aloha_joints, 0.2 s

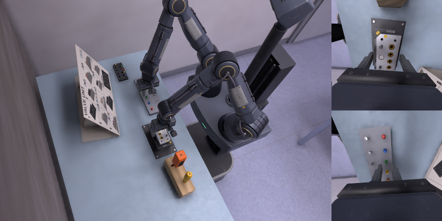R joints 17 31 12 122 -49 35 -52, 377 -241 72, 0 0 -100, 100 -2 0, 26. L joints -62 58 -45 106 30 42 93, 406 9 96, 0 0 -100, 100 -2 0, 76. Torso joints 596. Base. Camera 773 490 1349, -30 -40 -86, -90 42 12
[-1.079, 1.008, -0.791, 1.845, 0.528, 0.725, 1.626, 0.69, 0.290, 0.548, 0.208, 2.127, -0.862, 0.613, -0.914, 0.23, 0.596, 0.000, 0.000, 0.000]

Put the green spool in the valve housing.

[-1.080, 1.008, -0.791, 1.846, 0.528, 0.725, 1.626, 0.69, 0.290, 0.548, 0.208, 2.128, -0.862, 0.613, -0.914, 0.24, 0.596, 0.000, 0.000, 0.000]
